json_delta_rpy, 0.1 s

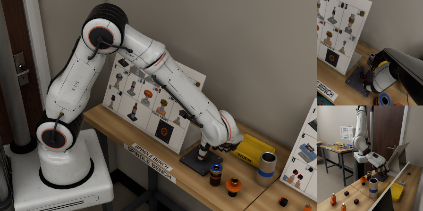R 530 -26 66, -16 26 -95, 81 59 3, 52, tips 21 30 177, 33 104 178, 9 103 178, -14 58 93, -30 55 84. Base. Camera 23 -1036 1078, 25 76 -60, 95 -31 1

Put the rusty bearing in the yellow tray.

{"arm": {"position": {"x": -3.3, "y": 4.2, "z": -5.8}}}
